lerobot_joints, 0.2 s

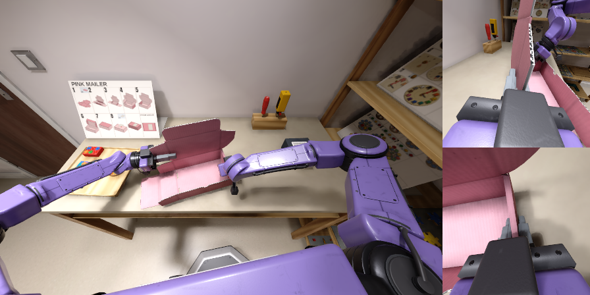R joints 87 43 71 123 -115 -82 109, 488 -100 29, 56 5 -83, 13 -99 3, 14. L joints 87 55 64 88 34 -66 -113, 527 121 125, 6 -100 -5, -99 -5 -14, 7. Torso joints 704. Base. Camera 122 -12 616, 64 -11 -76, -17 -99 0
{"right_j1.pos": 87.3, "right_j2.pos": 42.8, "right_j3.pos": 71.4, "right_j4.pos": 122.6, "right_j5.pos": -115.0, "right_j6.pos": -82.4, "right_j7.pos": 108.7, "right_grip.pos": 15, "left_j1.pos": 86.9, "left_j2.pos": 54.8, "left_j3.pos": 63.9, "left_j4.pos": 88.1, "left_j5.pos": 34.1, "left_j6.pos": -65.8, "left_j7.pos": -112.8, "left_grip.pos": 7, "t1.pos": 703.8, "forward.pos": 0.0, "left.pos": 0.0, "turn_left.pos": 0.0}

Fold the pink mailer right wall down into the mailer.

{"right_j1.pos": 87.5, "right_j2.pos": 42.8, "right_j3.pos": 71.3, "right_j4.pos": 122.3, "right_j5.pos": -114.9, "right_j6.pos": -82.1, "right_j7.pos": 108.4, "right_grip.pos": 8, "left_j1.pos": 86.6, "left_j2.pos": 54.3, "left_j3.pos": 64.0, "left_j4.pos": 87.5, "left_j5.pos": 34.5, "left_j6.pos": -66.3, "left_j7.pos": -112.6, "left_grip.pos": 1, "t1.pos": 702.9, "forward.pos": 0.0, "left.pos": 0.0, "turn_left.pos": 0.0}
